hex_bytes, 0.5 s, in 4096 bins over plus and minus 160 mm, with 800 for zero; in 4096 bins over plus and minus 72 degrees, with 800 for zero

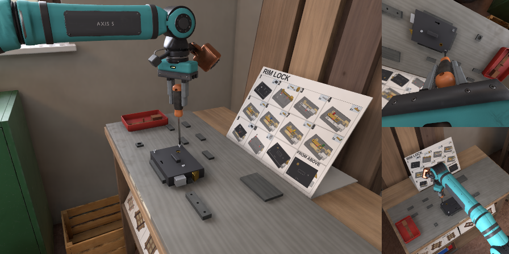R -38 268 797, 0 100 0, -87 1 50, 33. Camera 478, 0 41 91, 100 0 0

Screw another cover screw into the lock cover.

7EC7FD8027FB805CB6C99
